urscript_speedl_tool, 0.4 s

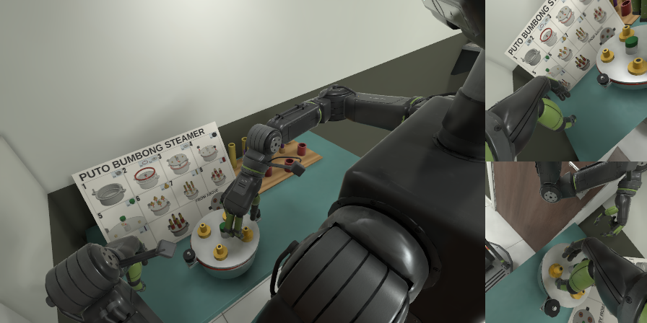R -22 512 388, 0 100 0, -62 0 -78, 47, tips 15 16 124, 24 77 126, 6 77 125, -10 40 62, -21 39 56. L -246 498 260, 0 100 0, 35 0 -94, 41, tips 15 -19 124, 23 -75 125, 6 -75 125, -10 -40 66, -22 -39 60. Base. Camera 1470, -4 62 78, 100 6 0

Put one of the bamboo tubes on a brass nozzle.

speedl(in_tool([0.000, -0.001, -0.063, 0.00, 0.00, 0.00]), a=5) # right
rq_move(133) # right
set_thumb([0.000, 0.000, 0.000]) # right
set_index([0.000, 0.000, 0.000]) # right
set_middle([0.000, 0.000, 0.000]) # right
set_ring([0.000, -0.002, 0.003]) # right
set_little([0.000, 0.000, 0.004]) # right
speedl(in_tool([0.000, 0.000, 0.000, 0.00, 0.00, 0.00]), a=5) # left
rq_move(147) # left
set_thumb([0.000, 0.000, 0.000]) # left
set_index([0.000, 0.000, 0.000]) # left
set_middle([0.000, 0.000, 0.000]) # left
set_ring([0.000, 0.000, 0.000]) # left
set_little([0.000, 0.000, 0.000]) # left
set_base([0.000, 0.000, 0.000])
